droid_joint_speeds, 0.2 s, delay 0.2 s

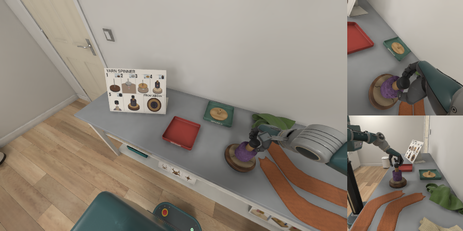R joints 105 67 -115 124 60 -51 52, 497 -183 176, 0 0 -100, 96 29 0, 44, tips 15 17 124, 24 76 125, 6 76 125, -10 40 66, -21 39 60. Torso joints 690. Base. Camera 123 29 630, 60 29 -75, 43 -90 0

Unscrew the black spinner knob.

[-0.10, -0.71, 0.12, -0.16, 0.17, -1.48, 2.12, 0.55, 0.000, 0.000, 0.000, 0.000, 0.000, 0.000, 0.000, 0.000, 0.000, 0.000, 0.000, 0.000, 0.000, 0.000, 0.000, 0.001, 0.000, 0.000, 0.00]
